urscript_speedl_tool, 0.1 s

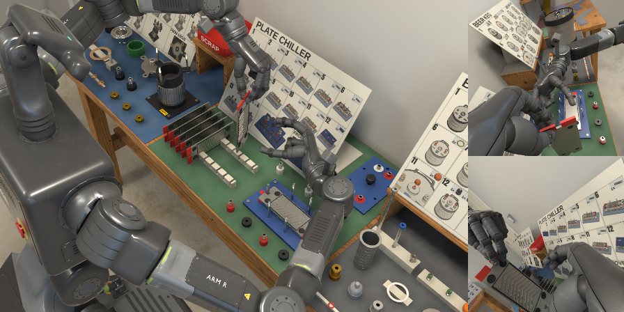R 94 887 856, -89 11 44, 44 -7 90, 76, tips 15 1 124, 23 92 125, 7 92 125, -10 40 66, -22 39 60. L 32 807 909, -12 96 -26, -90 0 44, 0, tips 15 -39 124, 23 -53 125, 7 -54 125, -10 -43 56, -22 -41 51. Base. Camera 1103, 0 75 67, 100 0 0

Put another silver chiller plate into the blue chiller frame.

speedl(in_tool([0.035, 0.017, 0.071, 0.07, 0.39, -0.08]), a=5) # right
rq_move(52) # right
set_thumb([0.000, 0.000, 0.000]) # right
set_index([0.000, 0.000, 0.000]) # right
set_middle([0.000, 0.000, 0.000]) # right
set_ring([0.000, 0.000, 0.000]) # right
set_little([0.000, 0.000, 0.000]) # right
speedl(in_tool([0.029, -0.039, -0.021, 0.04, 0.03, -0.18]), a=5) # left
rq_move(255) # left
set_thumb([0.000, 0.000, 0.000]) # left
set_index([0.000, 0.000, 0.000]) # left
set_middle([0.000, 0.000, 0.000]) # left
set_ring([0.000, 0.000, 0.000]) # left
set_little([0.000, 0.000, 0.000]) # left
set_base([0.000, 0.000, 0.00])
